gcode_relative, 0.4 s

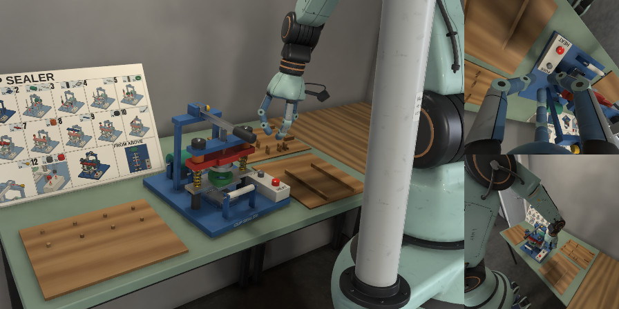R 404 -71 164, -1 15 -99, -8 99 15, 22, tips 0 -19 146, 16 10 147, -17 10 147. Base. Camera -324 650 571, 71 -57 -43, -60 -80 7

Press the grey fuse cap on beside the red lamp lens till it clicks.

G91 G1 X-21.5 Y-40.0 Z39.2 A0.0 B0.0 C0.0 S117.8
M100 (thumb) 0.0 -47.7 0.0
M100 (index) 41.0 23.6 -0.1
M100 (middle) -41.6 23.6 -0.1
